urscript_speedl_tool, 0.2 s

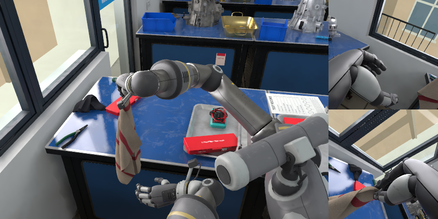R -132 474 767, -6 89 46, -61 -40 69, 0, tips 14 30 105, 20 40 105, 5 40 105, -9 36 47, -18 35 42. L -50 654 542, -49 47 73, 85 9 52, 50, tips 13 -8 105, 18 -70 106, 3 -71 105, -10 -71 102, -23 -72 92. Camera 845, 0 57 82, 100 0 0

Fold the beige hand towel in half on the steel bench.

speedl(in_tool([0.000, 0.000, 0.000, 0.00, 0.00, 0.00]), a=5) # right
rq_move(255) # right
set_thumb([0.000, 0.000, 0.000]) # right
set_index([0.000, 0.000, 0.000]) # right
set_middle([0.000, 0.000, 0.000]) # right
set_ring([0.000, 0.000, 0.000]) # right
set_little([0.000, 0.000, 0.000]) # right
speedl(in_tool([0.000, 0.000, 0.000, 0.00, 0.00, 0.00]), a=5) # left
rq_move(97) # left
set_thumb([0.000, 0.000, 0.000]) # left
set_index([0.000, 0.000, 0.000]) # left
set_middle([0.000, 0.000, 0.000]) # left
set_ring([0.000, 0.000, 0.000]) # left
set_little([0.000, 0.000, 0.000]) # left
